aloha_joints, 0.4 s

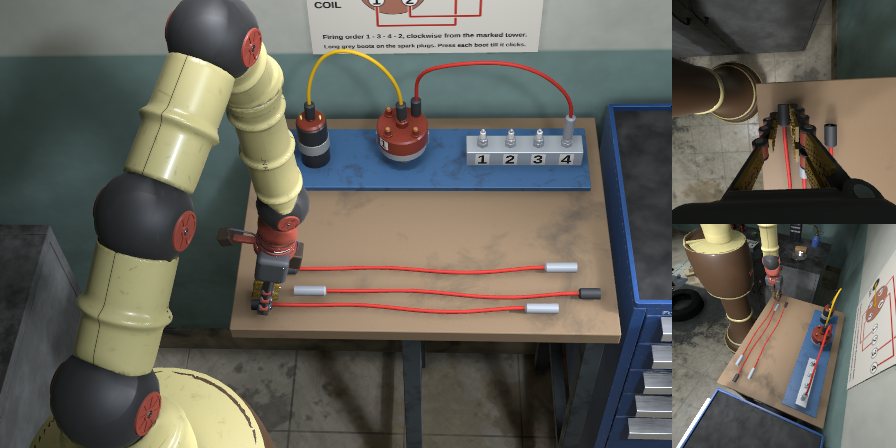R joints 31 45 7 122 52 16 18, 425 -167 956, 4 22 -97, 98 -18 0, 18. Torso joints 442. Camera -588 -288 2455, 61 -1 -79, -11 -99 -7
[0.541, 0.785, 0.126, 2.134, 0.899, 0.275, 0.318, 0.14, 0.442]

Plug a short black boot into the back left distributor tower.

[0.540, 0.788, 0.098, 2.144, 0.825, 0.282, 0.387, 0.00, 0.442]
